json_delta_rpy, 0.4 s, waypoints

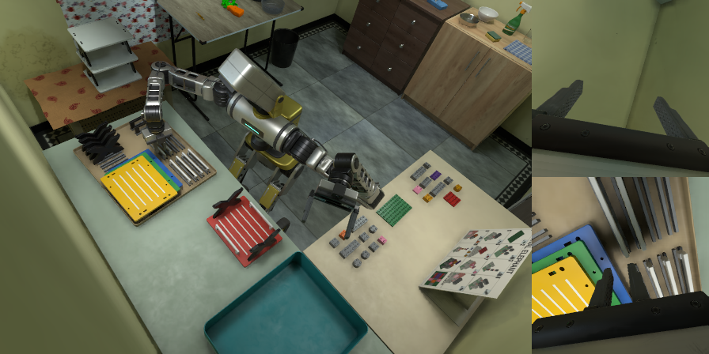R 358 -298 96, 0 1 -100, -96 28 0, 24. L 393 490 482, 93 34 -17, -34 94 0, 110. Base. Camera 875 558 1268, -51 -30 -81, -64 76 12

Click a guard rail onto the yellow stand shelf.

{"right": {"position": {"x": -23.2, "y": -87.1, "z": -17.7}, "rotation": {"roll": -0.5, "pitch": 0.2, "yaw": 11.3}}, "left": {"position": {"x": -0.2, "y": 0.3, "z": 0.1}}}
